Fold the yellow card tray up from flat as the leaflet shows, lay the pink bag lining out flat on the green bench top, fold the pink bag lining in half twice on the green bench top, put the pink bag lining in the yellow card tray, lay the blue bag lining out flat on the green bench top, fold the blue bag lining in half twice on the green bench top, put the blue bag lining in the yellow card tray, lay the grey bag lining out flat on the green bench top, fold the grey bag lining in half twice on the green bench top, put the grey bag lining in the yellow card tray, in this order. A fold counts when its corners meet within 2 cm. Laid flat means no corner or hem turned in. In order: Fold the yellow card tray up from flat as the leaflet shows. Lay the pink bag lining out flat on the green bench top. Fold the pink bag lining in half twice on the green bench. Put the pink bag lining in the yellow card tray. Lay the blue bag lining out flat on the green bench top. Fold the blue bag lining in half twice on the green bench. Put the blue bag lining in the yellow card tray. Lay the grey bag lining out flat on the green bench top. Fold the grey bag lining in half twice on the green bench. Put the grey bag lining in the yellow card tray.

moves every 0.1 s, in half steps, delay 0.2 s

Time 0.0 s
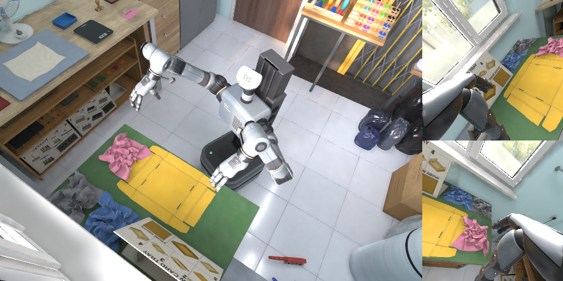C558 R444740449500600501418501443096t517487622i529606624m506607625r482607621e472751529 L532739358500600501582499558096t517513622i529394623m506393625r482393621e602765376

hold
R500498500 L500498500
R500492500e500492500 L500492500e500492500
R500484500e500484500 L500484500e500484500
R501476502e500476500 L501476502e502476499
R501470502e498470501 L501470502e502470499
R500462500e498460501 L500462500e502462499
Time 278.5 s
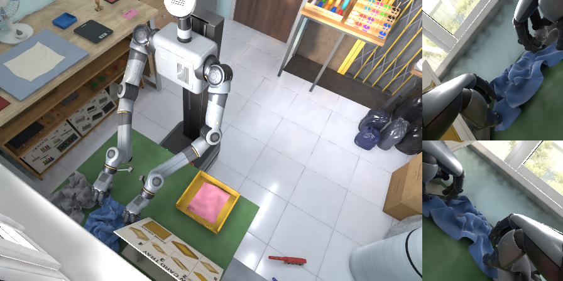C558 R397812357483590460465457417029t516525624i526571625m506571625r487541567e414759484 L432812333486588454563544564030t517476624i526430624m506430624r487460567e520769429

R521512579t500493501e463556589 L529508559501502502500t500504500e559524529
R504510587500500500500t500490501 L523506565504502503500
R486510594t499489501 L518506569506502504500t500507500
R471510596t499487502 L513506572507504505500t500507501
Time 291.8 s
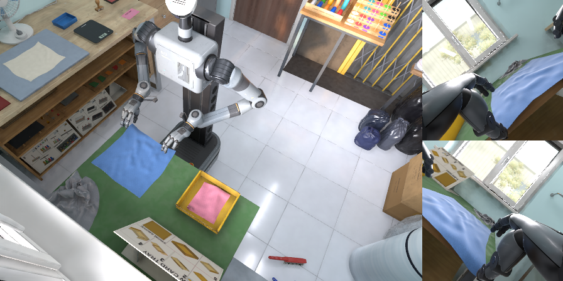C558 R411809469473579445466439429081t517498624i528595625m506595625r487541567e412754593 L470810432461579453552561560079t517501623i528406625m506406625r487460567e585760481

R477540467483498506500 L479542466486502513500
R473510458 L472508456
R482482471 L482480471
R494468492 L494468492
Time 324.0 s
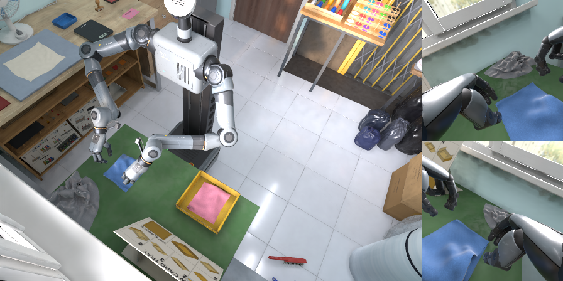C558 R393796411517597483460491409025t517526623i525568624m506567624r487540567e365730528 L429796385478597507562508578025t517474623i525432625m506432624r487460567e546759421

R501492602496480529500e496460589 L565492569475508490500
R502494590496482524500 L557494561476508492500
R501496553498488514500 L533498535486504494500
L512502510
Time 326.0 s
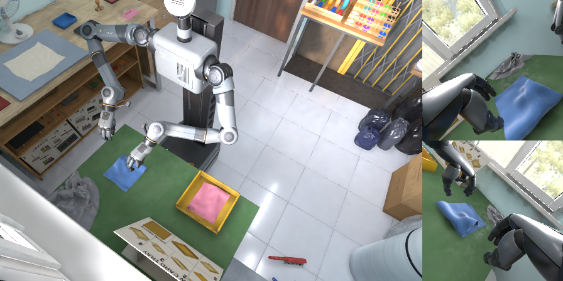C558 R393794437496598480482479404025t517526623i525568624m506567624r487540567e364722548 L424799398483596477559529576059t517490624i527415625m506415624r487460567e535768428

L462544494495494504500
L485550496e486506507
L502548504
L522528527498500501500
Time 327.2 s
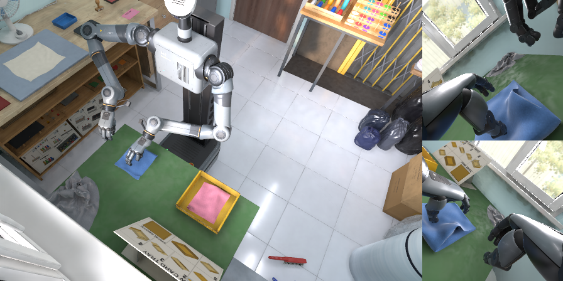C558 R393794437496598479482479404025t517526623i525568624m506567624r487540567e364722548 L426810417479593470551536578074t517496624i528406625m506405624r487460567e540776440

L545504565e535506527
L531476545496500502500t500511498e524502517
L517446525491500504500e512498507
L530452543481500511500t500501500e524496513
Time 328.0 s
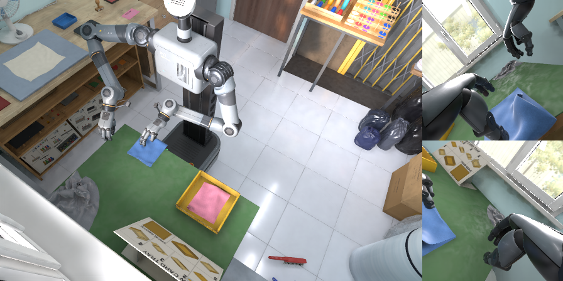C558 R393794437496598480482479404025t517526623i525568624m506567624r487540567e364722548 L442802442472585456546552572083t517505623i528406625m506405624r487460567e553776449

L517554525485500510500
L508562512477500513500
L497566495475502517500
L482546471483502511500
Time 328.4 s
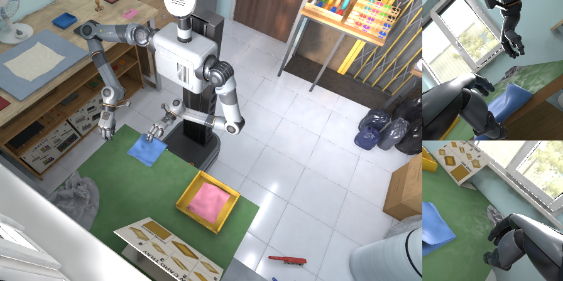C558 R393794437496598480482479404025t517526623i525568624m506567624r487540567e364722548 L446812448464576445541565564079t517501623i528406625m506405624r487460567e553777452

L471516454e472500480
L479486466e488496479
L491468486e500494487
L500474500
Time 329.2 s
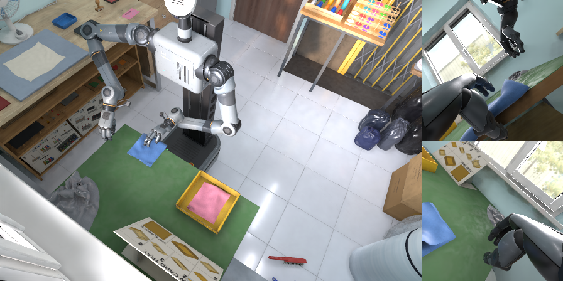C558 R393793437496598479482479404025t517526623i525568624m506567624r487540567e364722548 L442816441459567438537574556080t517502623i528406625m506405624r487460567e549777448

hold
L499500498
Lt500498500
L499500498
hold
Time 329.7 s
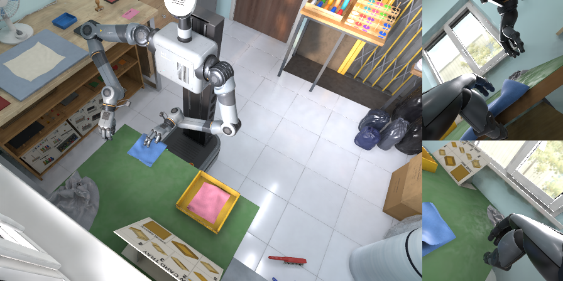C558 R393794437496598479482479404025t517526623i525568624m506567624r487540567e364722548 L441816441460567438537574556080t517502623i528406625m506405624r487460567e549777448

hold
L504500503i499506500m500506500
L506498508i499511500m500512500
L508498512i499512500m500513500
L509498514i499512500m500512500
L509498514i499512500m500512500
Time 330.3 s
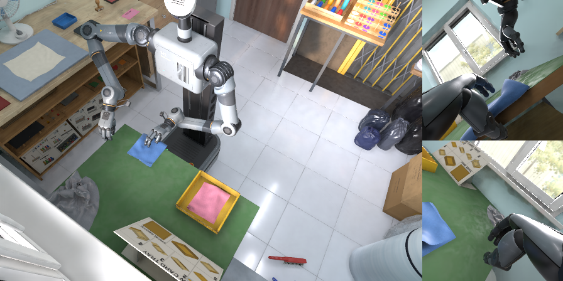C558 R393794437496598480482479404025t517526623i525568624m506567624r487540567e364722548 L442815442459567438537574556071t517501623i527413625m506413624r487460567e549777449

L508498512i499512500m500512500
L508498512i499512500m500511500
L506500513i499512500m500511500
L504500507i499511500m500511500
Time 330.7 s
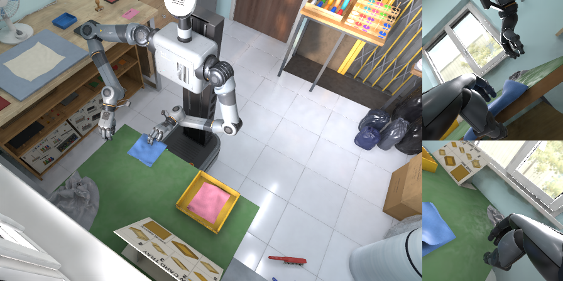C558 R393794437496598479482479404025t517526623i525568624m506567624r487540567e364722548 L444815444460567438537574556056t517500623i526428625m506428624r487460567e551777450

Lt500492500i500501499m500501499r500500499
Lt500496500i500502500m500501500r500500499
Lt500492500i500503500m500503500r500499500
Lt500490500i500504500m500503501r500500501
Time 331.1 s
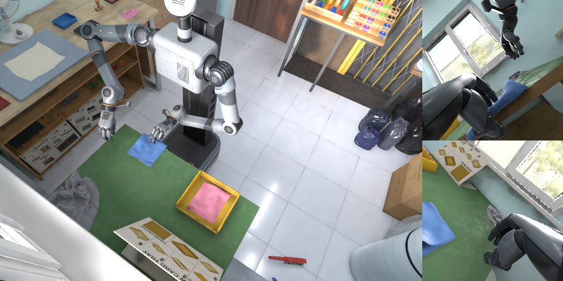C558 R393794437496598479482479404025t517526623i525568624m506567624r487540567e364722548 L445815445460567438537574556043t517497623i525437624m506437624r487460567e551777450

Lt500485500m500504500
Lt500484500i500501500
Lt500485500
Lt500487500
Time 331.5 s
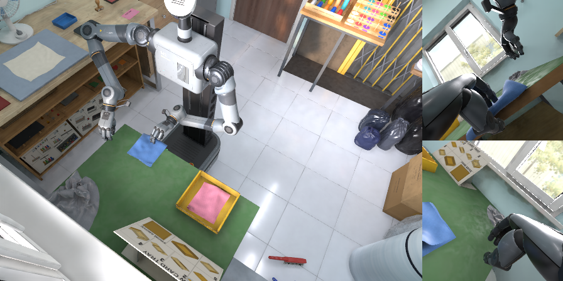C558 R393794437496598479482479404025t517526623i525568624m506567624r487540567e364722548 L445815445460567438537574556028t517484624i525441624m506440625r487460567e551777450

Lt500490500i500501500
Lt501494499i499506499m500505499r500500498
Lt501493497i499508498m500507498r500500497
Lt501496498i499507499m500506499
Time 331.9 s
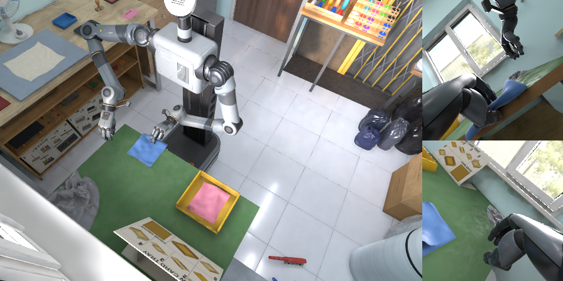C558 R393794437496598479482479404025t517526623i525568624m506567624r487540567e364722548 L445815445460567438537574556013t517470624i525441625m506441624r487460567e551777450

L500500500t500497499r500500497
hold
Lm500501500r500499498
Lt500497500i500502500m500502500
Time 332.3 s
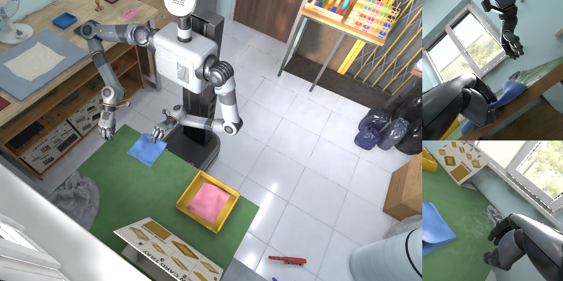C558 R393794437496598479482479404025t517526623i525568624m506567624r487540567e364722548 L445815446459567438537574556004t517468622i524448624m506447623r487460564e551777450

hold
Lt500496500m500502500
Li500503499m500503499
Lt500495499i500504499
hold
Lm500503500
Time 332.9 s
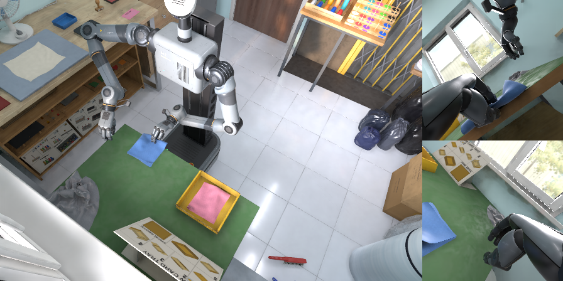C558 R393793437496598479482479404025t517526623i525568624m506567624r487540567e364722548 L445815446459567438537574556002t517467623i524449625m506449623r487459562e551777450

L499500498t500494499
L496480493505500497500i500504499
L492454484514500491500
L486430467521498488500t501493498i500504499m500503499e511488481
L482416449525498483500t501492498i500505499e503488474
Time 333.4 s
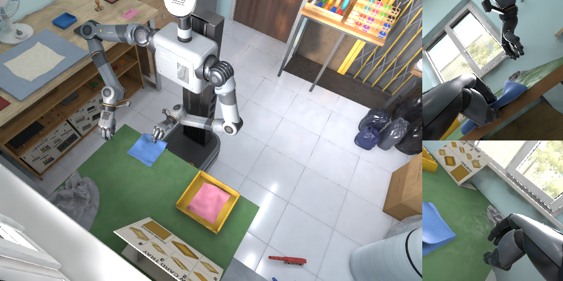C558 R393794437496598479482479404025t517526623i525568624m506567624r487540567e364722548 L445812445461570440538572558001t516468624i524450624m506451624r487459562e552777450

L479410439529500482500t501491497m500504498e493490472
L479408434529502482500t501490497i500506498m500504498r500500499e482494471
L479410434527500482500t501488497i500506498m500506498e465496468
L480412432527500482500t501486497r500500498e448498465
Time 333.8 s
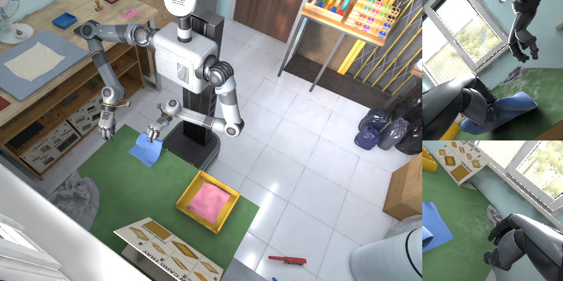C558 R393794437496598479482479404025t517526623i525568624m506567624r487540567e364722548 L441795434471584455546554571000t516468624i524452624m506451624r487459562e551774444

L488418426525500483500t502485496i499507497m500506497e450492462
L498428419523500484500t502484495m500507496e460484459
L514442411518502487500t502483495i499509497m500508496r500499499e483478461
L531458407514502491500t502482494i499510496r500499498e508476467
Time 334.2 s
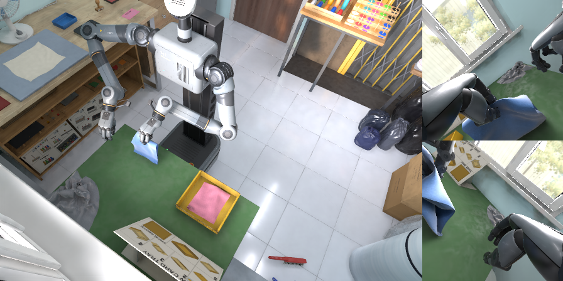C558 R393794437496598479482479404025t517526623i525568624m506567624r487540567e364722548 L438778419482594473552533579000t517467624i524451625m506451625r487459560e542773436

L542470404508500494500t502481494m500509496e530474474
L548478401506500495500t502479493i499510496m500510495
L548484403505500497500i499511495m500510494r500500499
L549486405505502497500t502477492m500510494
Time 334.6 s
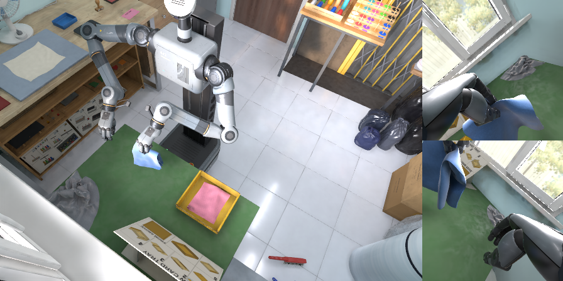C558 R393793437496598479482479404025t517526623i525568624m506567624r487540567e364722548 L446769396489598483555520581000t517467624i524452624m506452625r487458558e546767430

L548484403505502496500r500499499
L548482403505500496500r500499499
L548482403503500496500
L548484403504500498500r500500499
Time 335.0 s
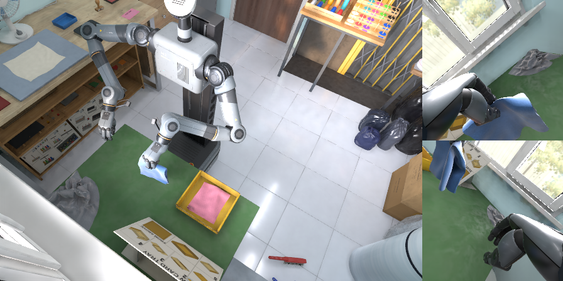C558 R393794437496598479482479404025t517526623i525568624m506567624r487540567e364722548 L455766378491599487556516581000t517467624i524451625m506452625r486457557e552762426

L550484402505502497500
L550484402505502496500
L554486405505500496500
L556492408503500496500
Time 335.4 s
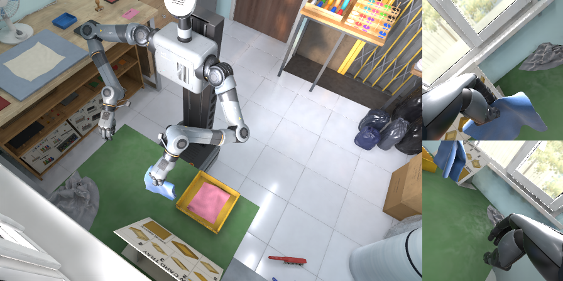C558 R393794437496598479482479404025t517526623i525568624m506567624r487540567e364722548 L466763357493599491557511581000t517466624i524451625m506452625r486457556e554755421

L564496411504500498500
L568502416
L572506418501500497500
L572506420501500497500
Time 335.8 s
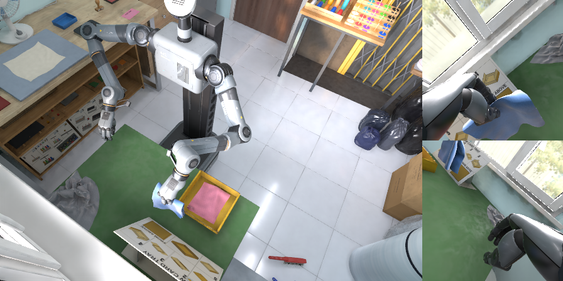C558 R393794437496598479482479404025t517526623i525568624m506567624r487540567e364722548 L478762337495600495558507581000t517466624i524451625m506452625r486457556e554749417

L566514430
L560526444
L541544469
L522558494495498503500
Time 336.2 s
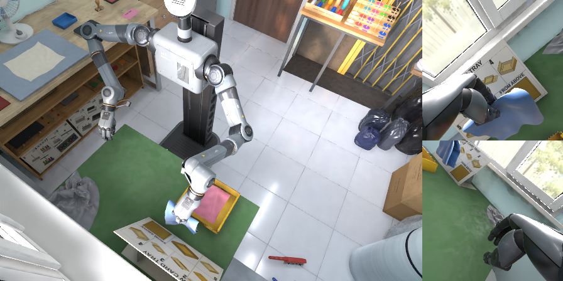C558 R393794437496598479482479404025t517526623i525568624m506567624r487540567e364722548 L493765321496600496558506581000t517466624i524451625m506452625r486457556e554745415

L518560518491498504500
L526548541488500508500e555536558
L536536556485500510500
L540528563483500511500
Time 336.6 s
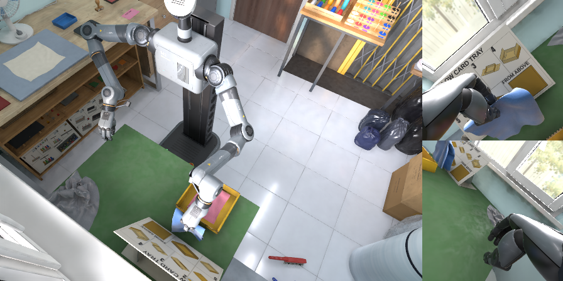C558 R393794436496598480482479404025t517526623i525568624m506567624r487540567e364722548 L499776321494599491557511581000t517466624i524451625m506452625r486457556e561751422

L540524565484500512500
L540524565486500511500
L540528565486502511500
L540530563484502512500
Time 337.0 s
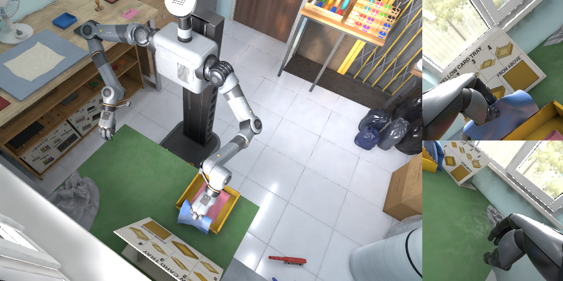C558 R393793437496598479482479404025t517526623i525568624m506567624r487540567e364722548 L507782334486597479555525579000t517466624i524451625m506452625r486457556e574759441

L540530560485500510500
L540532559490500507500
L537534558494500505500
L533536555495500504500
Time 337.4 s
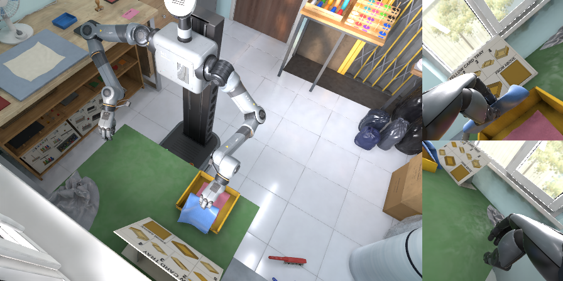C558 R393793437496598480482479404025t517526623i525568624m506567624r487540567e364722548 L516788347478592468553538575000t517467624i524451625m506452625r486457556e580762461

L531538550
L529540546502500499500
L520540532508500494500
L511542519514500491500
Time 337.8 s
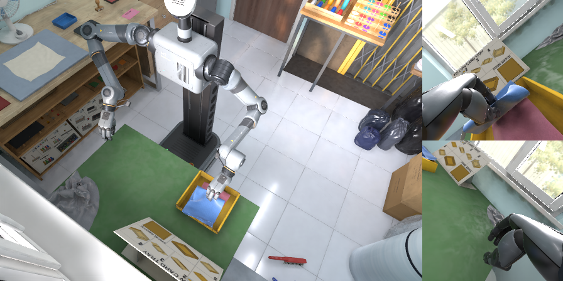C558 R393794437496598479482479404025t517526623i525568624m506567624r487540567e364722548 L523796358476591466552542574000t517467624i524451624m506452625r486457556e584761475

L505530506510502493500
hold
L500502500502500499500
hold
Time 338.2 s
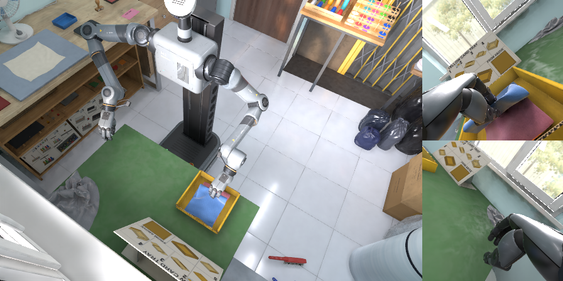C558 R393794437496598480482479404025t517526623i525568624m506567624r487540567e364722548 L526803362480594472554535576000t517466624i524451624m506452625r486457556e585760475

hold
Rt500498500i500502500m500502500 L500496500
Rt500497500i500503500m500503500 L500494500t502482494i499508497m500506496r500501501
Rm500503500 L500492500t501494497i501494500m500494498r500501505
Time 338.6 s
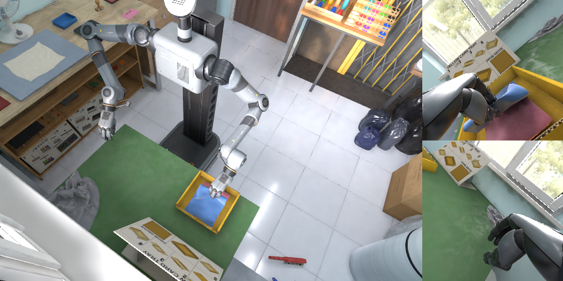C558 R393794437496598479482479404025t517526623i525568624m506567624r487540567e364722548 L526803362480594472554534577000t517466624i524451625m506452625r486457556e585760475

L501486502t500506499i502484500m500483500r500501507
L502452508504500498500t500510500i502481501m500482500r500500507
R496500495500502500500 L498418514506500495500t500513501i502482500m500483500r500501505
R481500485500510500500 L468416522508498494500t500507501i501492500m500492500r500501504
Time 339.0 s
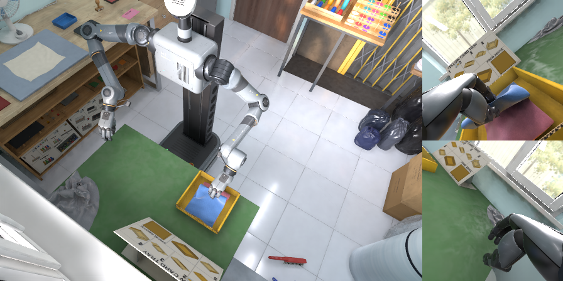C558 R393794437496598480482479404031t517523623i526570625m506570625r487540567e364722548 L526800363481594473554534577008t517467623i524442625m506442624r487458562e586759475

R466500472498520501500 L435440527509494496500t500502500i500498499m500497500
R457500463498524501500 L410462526509492496500i500501500
R455500457496526502500 L399474525506492495500
R456498455496526502500 L395482527506494495500
